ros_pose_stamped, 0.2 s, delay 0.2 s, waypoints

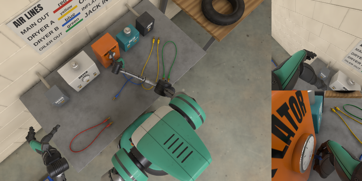R 628 -172 35, 56 25 -79, -9 -93 -36, 1, tips 15 35 106, 19 57 109, 6 45 63, -10 43 55, -22 41 51. L 422 359 490, 62 -47 -62, -60 -80 1, 96, tips 15 12 123, 21 -106 124, 4 -106 125, -13 -107 122, -28 -104 102. Base. Camera 119 87 1347, 17 -17 -97, -68 -74 1
right_pose: {position: {x: 0.6279, y: -0.1723, z: 0.0348}, orientation: {x: -0.940, y: 0.098, z: -0.283, w: 0.165}}
right_gripper: {position: 0.0014}
right_thumb: {thumb_x: 0.0145, thumb_y: 0.0348, thumb_z: 0.1062}
right_index: {index_x: 0.0187, index_y: 0.0574, index_z: 0.1085}
right_middle: {middle_x: 0.0063, middle_y: 0.0452, middle_z: 0.0627}
right_ring: {ring_x: -0.0103, ring_y: 0.0431, ring_z: 0.0555}
right_little: {little_x: -0.0219, little_y: 0.0414, little_z: 0.0507}
left_pose: {position: {x: 0.4217, y: 0.3594, z: 0.4900}, orientation: {x: 0.856, y: -0.279, z: 0.411, w: 0.142}}
left_gripper: {position: 0.0960}
left_thumb: {thumb_x: 0.0150, thumb_y: 0.0120, thumb_z: 0.1231}
left_index: {index_x: 0.0211, index_y: -0.1056, index_z: 0.1242}
left_middle: {middle_x: 0.0040, middle_y: -0.1062, middle_z: 0.1253}
left_ring: {ring_x: -0.0126, ring_y: -0.1069, ring_z: 0.1215}
left_little: {little_x: -0.0281, little_y: -0.1044, little_z: 0.1022}
base: {forward: 0.0000, left: 0.0000, turn_left: 0.000}

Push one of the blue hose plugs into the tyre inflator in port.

right_pose: {position: {x: 0.6265, y: -0.1709, z: 0.0368}, orientation: {x: -0.940, y: 0.099, z: -0.282, w: 0.165}}
right_gripper: {position: 0.0037}
right_thumb: {thumb_x: 0.0176, thumb_y: 0.0288, thumb_z: 0.1072}
right_index: {index_x: 0.0179, index_y: 0.0654, index_z: 0.1075}
right_middle: {middle_x: 0.0063, middle_y: 0.0432, middle_z: 0.0697}
right_ring: {ring_x: -0.0103, ring_y: 0.0418, ring_z: 0.0628}
right_little: {little_x: -0.0210, little_y: 0.0392, little_z: 0.0578}
left_pose: {position: {x: 0.4213, y: 0.3596, z: 0.4898}, orientation: {x: 0.856, y: -0.279, z: 0.411, w: 0.142}}
base: {forward: -0.0002, left: 0.0001, turn_left: 0.000}
